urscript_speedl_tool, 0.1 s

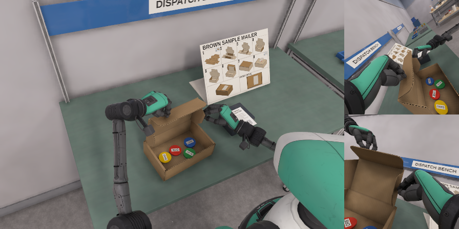R 185 799 716, -84 45 30, -29 -85 44, 0, tips 14 46 123, 20 52 126, 5 50 125, -12 51 122, -28 53 109. L 25 694 623, 32 90 30, -65 44 -62, 0, tips 12 -50 121, 20 -46 123, 4 -54 126, -13 -51 122, -28 -53 109. Base. Camera 1834, 5 74 67, 100 -7 0

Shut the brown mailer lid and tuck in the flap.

speedl(in_tool([0.000, 0.000, 0.000, 0.00, 0.00, 0.00]), a=5) # right
rq_move(255) # right
set_thumb([0.000, 0.000, 0.000]) # right
set_index([0.000, 0.000, 0.000]) # right
set_middle([0.000, 0.000, 0.000]) # right
set_ring([0.000, 0.000, 0.000]) # right
set_little([0.000, 0.000, 0.000]) # right
speedl(in_tool([0.026, 0.008, 0.004, 0.00, 0.00, 0.00]), a=5) # left
rq_move(255) # left
set_thumb([0.000, 0.000, 0.000]) # left
set_index([0.000, 0.000, 0.000]) # left
set_middle([0.000, 0.000, 0.000]) # left
set_ring([0.000, 0.000, 0.000]) # left
set_little([0.000, 0.000, 0.000]) # left
set_base([0.000, 0.000, 0.00])
